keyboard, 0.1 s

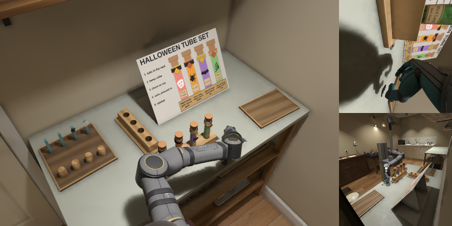R 286 939 725, 65 67 34, -43 -4 90, 14, tips 14 21 91, 14 58 91, 5 36 62. Base. Camera 960, 0 74 67, 100 0 0

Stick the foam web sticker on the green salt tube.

> d2 r1 s1 e2 j3
